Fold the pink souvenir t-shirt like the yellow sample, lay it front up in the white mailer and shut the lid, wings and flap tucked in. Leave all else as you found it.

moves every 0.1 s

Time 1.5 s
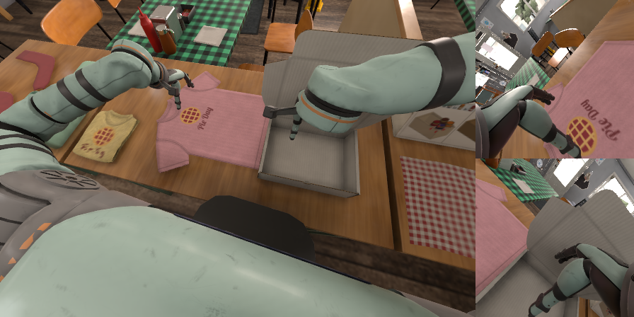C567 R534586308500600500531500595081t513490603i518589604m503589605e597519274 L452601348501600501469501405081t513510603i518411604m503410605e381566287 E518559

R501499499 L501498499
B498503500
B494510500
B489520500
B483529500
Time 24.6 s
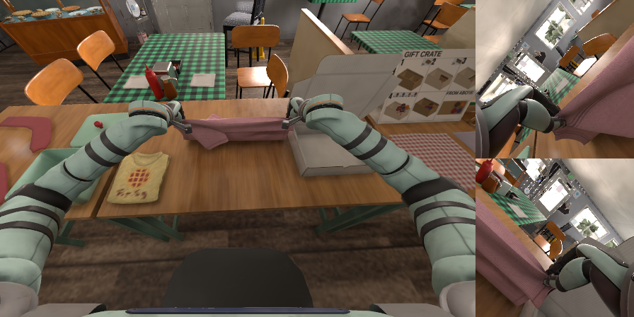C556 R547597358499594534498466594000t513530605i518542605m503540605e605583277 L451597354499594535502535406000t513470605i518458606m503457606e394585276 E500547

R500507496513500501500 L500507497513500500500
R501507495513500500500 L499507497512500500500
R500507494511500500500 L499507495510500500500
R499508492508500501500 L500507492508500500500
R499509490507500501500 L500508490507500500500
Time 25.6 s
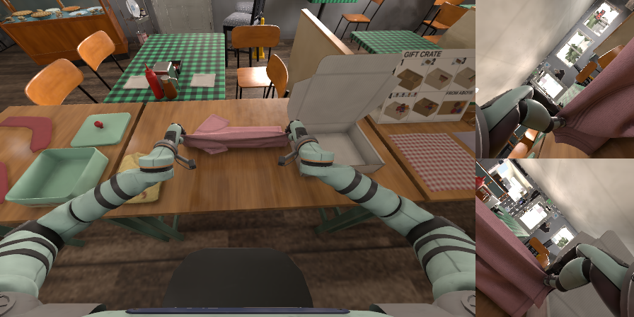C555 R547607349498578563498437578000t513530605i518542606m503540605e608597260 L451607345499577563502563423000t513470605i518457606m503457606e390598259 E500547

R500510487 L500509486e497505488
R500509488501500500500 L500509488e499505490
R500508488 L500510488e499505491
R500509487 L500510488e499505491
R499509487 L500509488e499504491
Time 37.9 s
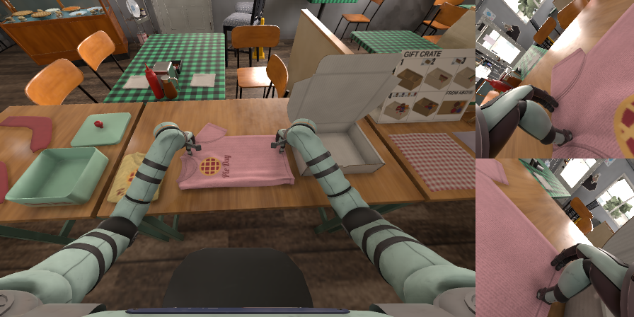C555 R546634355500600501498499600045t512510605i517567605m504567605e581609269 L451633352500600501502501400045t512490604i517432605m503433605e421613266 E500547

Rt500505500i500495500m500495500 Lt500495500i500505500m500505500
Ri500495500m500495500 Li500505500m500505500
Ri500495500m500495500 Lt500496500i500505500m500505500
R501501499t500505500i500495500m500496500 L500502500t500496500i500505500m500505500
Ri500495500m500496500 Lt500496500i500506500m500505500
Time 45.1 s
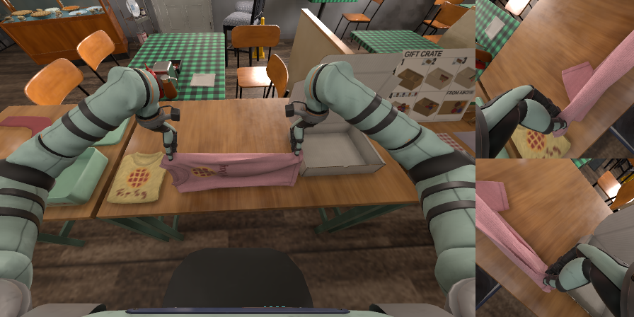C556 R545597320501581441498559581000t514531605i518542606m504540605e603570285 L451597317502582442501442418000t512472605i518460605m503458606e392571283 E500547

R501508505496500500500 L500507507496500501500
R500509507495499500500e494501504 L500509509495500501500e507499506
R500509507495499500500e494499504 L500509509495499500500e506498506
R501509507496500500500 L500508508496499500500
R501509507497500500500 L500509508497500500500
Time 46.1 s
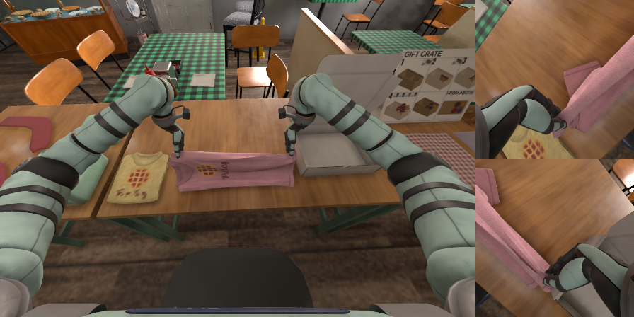C556 R545609328501574433497567574000t514531605i518542606m504540605e596576288 L451609327502574433502433426000t512472605i518460605m503458606e400576286 E500547

R500512510 L500511509
R500511510 L500511509e513514502
R500510509 L501511509
R500510509e486512501 L501511509
R500510510 L500511509
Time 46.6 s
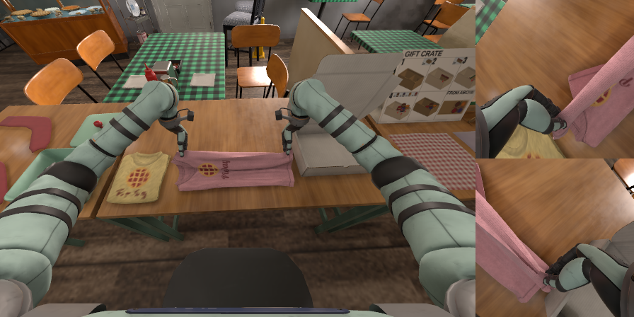C556 R545616334501574433498567574000t514531605i518542606m504540605e590581288 L451616333502574433502433426000t512472605i518460605m503458606e406582287 E500547

R500511510 L500510509
R500511509 L500510508
R501510509 L499510508
R501509508 L499509508
R500505504 L500505505
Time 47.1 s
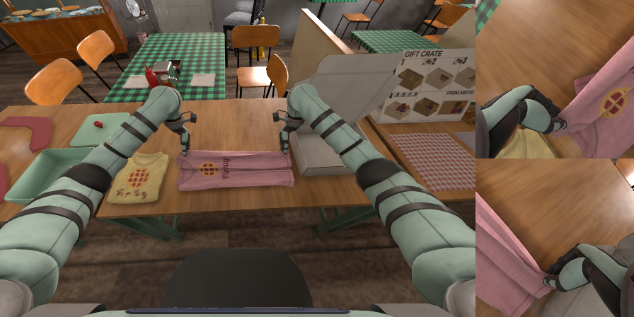C556 R546623340501574433498567574000t514531605i518542606m504540605e584585289 L451623338502574433502433426000t512472605i518460605m503458606e412586288 E500547

hold
hold
hold
hold
L500499499
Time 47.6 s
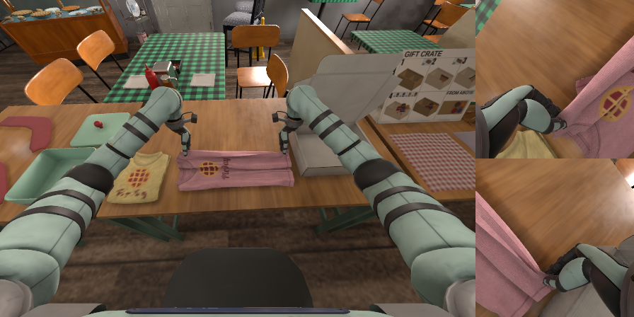C556 R546624340501574433498567574000t514531605i518542606m504540605e583585289 L451623339502575434502434425000t512472605i518460605m503458606e412586288 E500547

R500500502501500500500 L501501501501500500500
R500502506502500500500 L501503505502501500500
R500503507503500500500 L501504507503501500500
R499504507504500500500 L501504507503500500500e511507501
R499504506504500500500 L501504507503500500500
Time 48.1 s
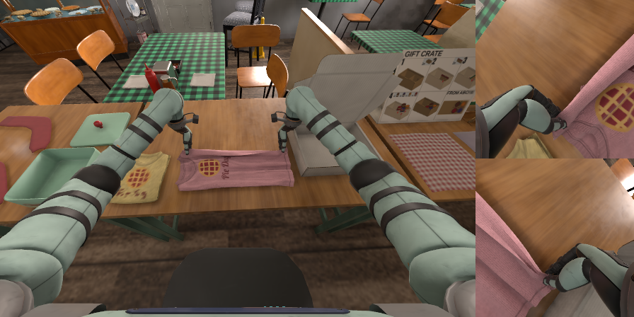C556 R545626344501577437497563577000t514531605i518542606m504540605e581586289 L451626342502577436501436423000t512472605i518460605m503458606e415588288 E500547

R500503506503501500500 L501504506504500500500
R500502506504501500500 L500503505504500500500
R500501505505500500500 L500502505505500500500
R500501504505500500500 L501501505505500500500
R500501504505500500500 L501501505505500500500
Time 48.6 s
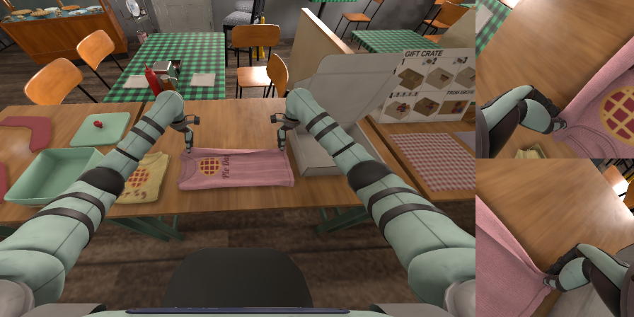C556 R545628348501582443498557582000t514531605i518542606m504540605e580587289 L452628346501582443501443418000t512472605i518460605m503458606e417590288 E500547

R500501504504500500500 L500501504505500500500
R500501503504500500500 L500501503505500500500
R499500503505500500500 L500500503505500500500
R500500503505500500500 L500500503504500500500
R501500501504500500500 L500499502503500501500
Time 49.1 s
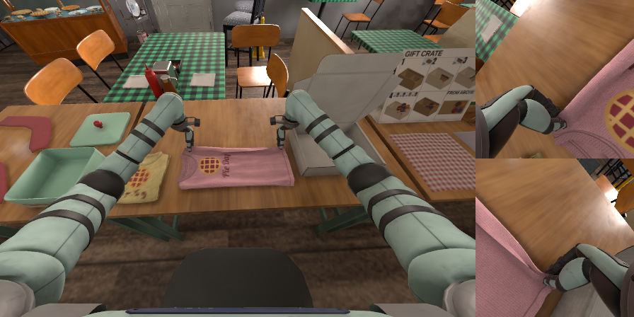C556 R545629351501586450498550586000t514531605i518542606m504540605e581588288 L452630349501586450501450414000t512472605i518460605m503458606e417591287 E500547

R500499500 L500498500502500500500
L500498499
hold
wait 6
R500499498t503532484
Rt502523489i498486493m500497497 L501499499t503474489i498512494m501505496
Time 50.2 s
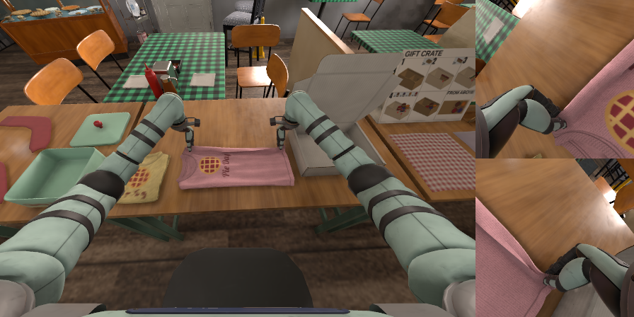C556 R545630351501587451498550587000t514531605i518542606m504540605e581589288 L452630349501587451501451413000t512472605i518460605m503458606e416591286 E500547

R500499498t500503497i500504499m500511500 Lt501494497i500494500m500491499
Rt499487500i499517501m500521502 Lt500511499i500481501m500482500
Rt499483500i500520499m501517500 L501498500t500515499i500478500m500480500
Rt499483501i499519499m500514500 Lt500516500i499480499
R501497500501500500500t500492500i500509499 L500498501502500501500t500508500i499491499
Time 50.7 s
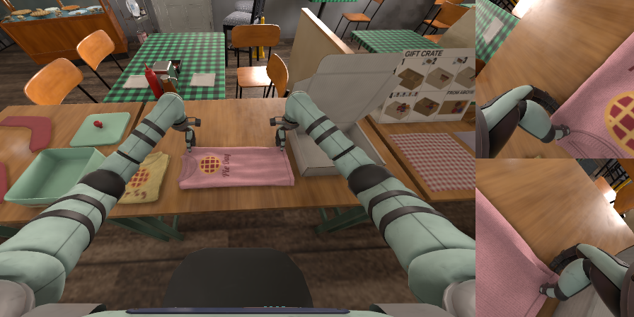C556 R545630351501587451498549587034t513516604i518564605m504562605e581589288 L452630350501587451501451413035t513484604i518437605m504437605e417591287 E500547

R500496502503499500500i499502500 L500496503504500501500t500502500m500498500
R500495503505500500500m500501500 L500494504504500500500i500501501
R501493504505500500500 L499493504504500500500
R500492504505500501500 L499492504505500500500
R500492503505500501500t500501500 L500491503506500500500
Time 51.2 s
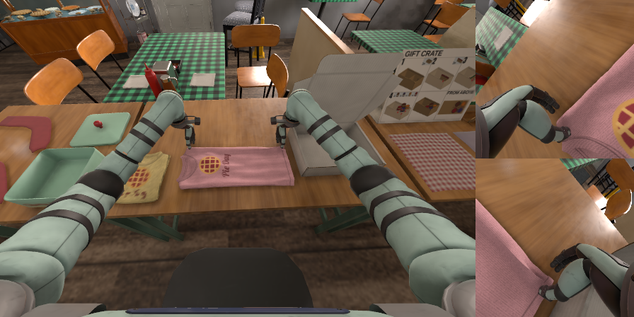C556 R545627354500591458498542591037t513514604i517564605m503564605e582589287 L452627353501591459501459409037t513485604i518437606m504436605e416591286 E500547

R500491501507500500500e501504496 L500490500507500500500
R500489500510500500500 L500489498509500500500
R500486498511500500500 L500487498511500500500
R500484498510500500500 L500485498511500500500
R500483498510500501500 L500484498510500500500
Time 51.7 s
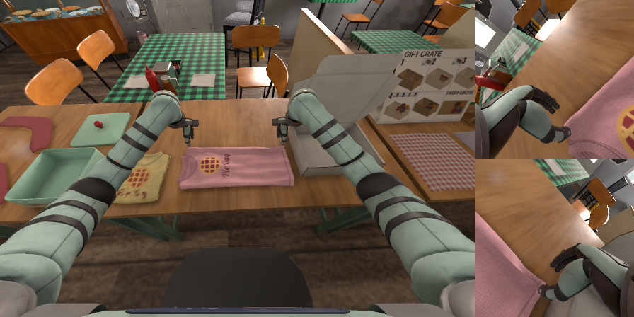C556 R545621355501597476498524597036t513515604i517564605m503564605e586591284 L452621354501597476501476403036t513485604i518437606m504436605e411593283 E500547

R500483498511500501500 L501483498510500500500
R500481498511500500500 L500481498511500501500
R501481497510500500500 L500481497510500501500
R501488497 L500488498506500500500
R500495499 L500495499
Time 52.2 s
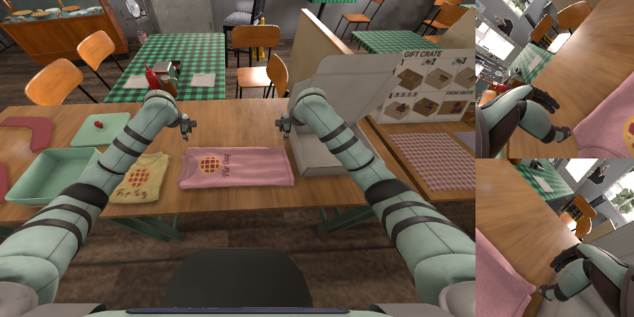C556 R545614355500600491498509600036t513515604i517564605m503564605e591592281 L452614354500600492501492400036t513485604i518437606m504436605e408594281 E500547

R500498500500500500500
hold
R498499498500499500500t500497500i500503500m500503500 L502498497500501500500t500503501i500497500m500498500
R490499496501493500500t500491500i500509500m500508500 L509498490501507500500t500508501i500491500m500492500
R482498494502487501500t500490500i500510500m500509500 L516498483501513499500t500509500i500490500m500491500
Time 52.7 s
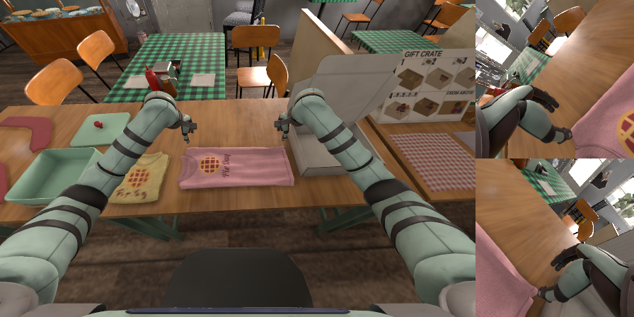C556 R542614354501600492490508599046t513510604i517569605m503569605e590592281 L454614351500600493494493400046t513490605i518431606m504431606e407594280 E500547

R480498493502485501500 L520499480501516499500
R480498493501485501500 L521499480501517499500
R480499494501485501500 L520499481501517499500
R480499494502485501500 L519498482501517499500
R481499494502484501500 L518498483501517499500
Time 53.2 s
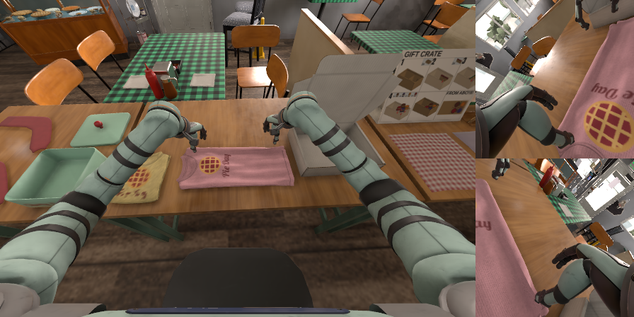C556 R531614351501600496462505592056t513505604i517574605m503573605e588593281 L465614341499600496462496407056t513494604i518426606m504427605e406596277 E500547

R482498495502484501500 L518499482501517499500
R483498495501485501500 L518499483501516499500
R483498495501485501500 L518499484501517499500e504506497
R483498496502485501500 L517499485502517498500
R484499496502485501500 L515498485502516498500
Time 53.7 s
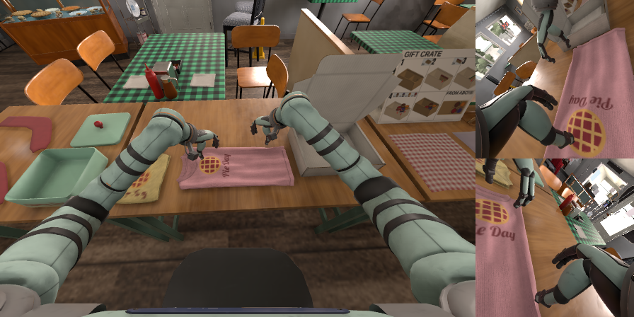C556 R521614350501600499436501577056t513505604i517574605m503573605e585593283 L475614333500600499435499424056t513495604i518426606m504427605e407599275 E500547

R485499496502485501500 L514498485501516499500
R485498495501484501500 L515498486501517499500
R485499495500484501500 L515499487500516500500
R485500496500484501500 L515500488500514500500
R486500497500484500500 L515500489500514499500
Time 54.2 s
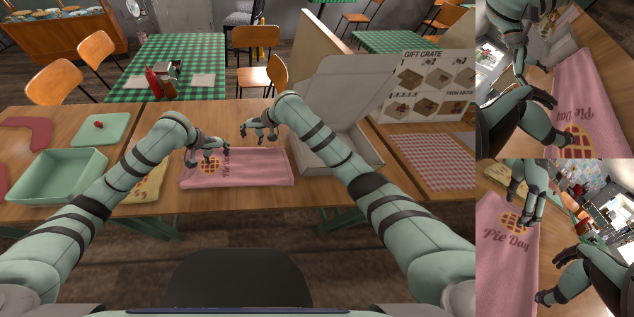C556 R513614348500600500416500554056t513505604i517574605m503573605e581592285 L483614326501600500415501447056t513495604i518426606m504427605e408599276 E500547

R486501497500484500500 L515501489500514500500
R486502496501485500500 L515502488500514500500e510503504
R486502496501485500500 L515503488499514500500e511504503
R488503497500484500500 L514503489499514500500
R488503497500484500500 L514502490500514500500
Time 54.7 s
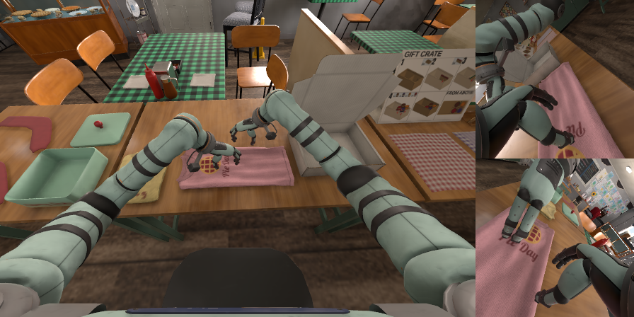C556 R505616347500600500403500526056t513505604i517574605m503573605e575590289 L491616320500600499404500472056t513495604i518426606m504427605e413600277 E500547

R489503497500484500500 L513502490500514499500
R490504497500484500500 L511503491500514499500
R492504498500485500500 L509504493500514500500
R494504498500486500500 L507505494500513500500
R495505499500491500500 L506505496500508500500
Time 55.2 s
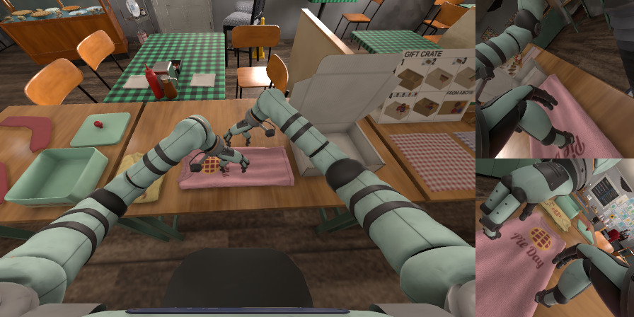C556 R500620346500600500400500498056t513505604i517574605m503573605e568588292 L497619316501600499400501497056t513495604i518426606m504427605e417600279 E500547

R495506499 L506506497
R496507499 L505507497
R496508498 L504508497
R497509499 L503509498
R499509499 L502509499e506508494
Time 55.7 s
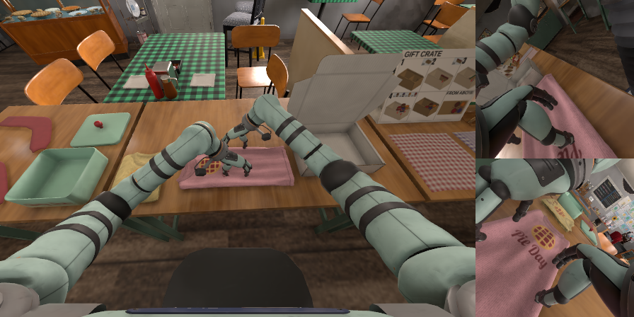C556 R498625346500600500400500497056t513505604i517574605m503573605e564589291 L499625316501600499400501497056t513495604i518426606m504427605e419602278 E500547

R500505499 L501505499
hold
L500499499
hold
R500499499 L500499499
R500501499 L501502500
R500504500 L501505500
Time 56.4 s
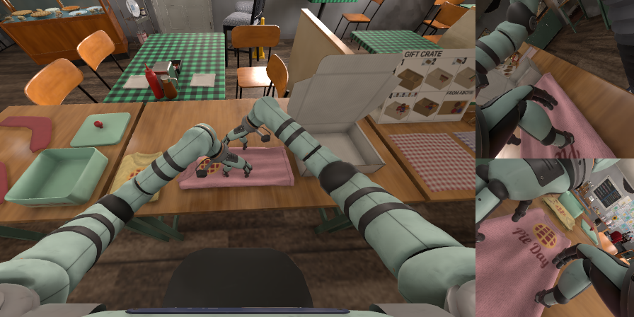C556 R498627346500600500400500497056t513505604i517574605m503573605e564590291 L499626316501600499400501497056t513495604i518426606m504427605e420604277 E500547

R500505500 L501506500
R500505499 L501506500
R501505500 L501506500501500500500
R501505500 L500505500
R501502499 L500502500
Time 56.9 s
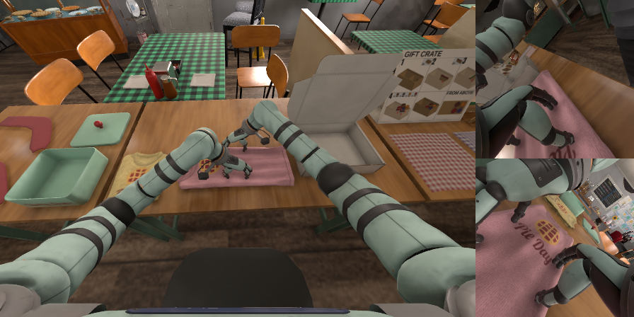C556 R498630347500600500400500497056t513505604i517574605m503573605e563591290 L500630316501600500400501497056t513495604i518426606m504427605e421606275 E500547

L500500499
hold
hold
hold
R500500499 L500500499
R500501499 L500501499
